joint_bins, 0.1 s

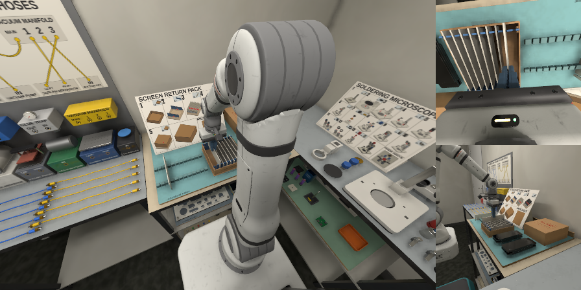R joints 7 6 126 0 48 -7, 437 -43 101, 0 0 -100, 0 100 0, 2. Torso joints 380. Base. Head -23 46. Camera -2 119 612, 64 -27 -72, -39 -92 0

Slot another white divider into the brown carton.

128 130 129 128 125 128 0 128 128 128 128 128 128
